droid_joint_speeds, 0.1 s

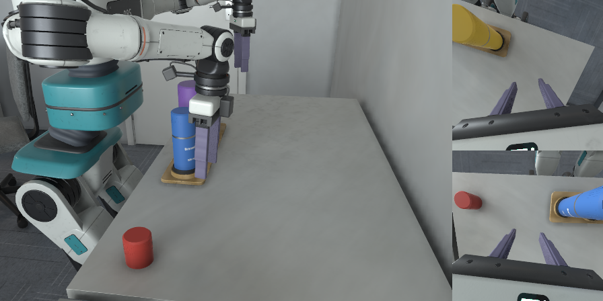R joints 105 53 -110 116 -81 81 66, 388 -226 107, -8 1 -100, 10 99 0, 64. L joints 90 78 -78 113 95 -101 -118, 384 385 179, -1 -1 -100, -45 89 -1, 59. Torso joints 309. Base. Camera 552 -970 501, -15 89 -43, 99 16 0

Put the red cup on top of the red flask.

[0.07, 0.91, -0.08, 0.41, -0.36, 0.16, -0.57, 0.50, -0.05, 0.05, -0.02, -0.09, -0.06, 0.06, 0.02, 0.54, 0.000, 0.000, 0.000, 0.00]
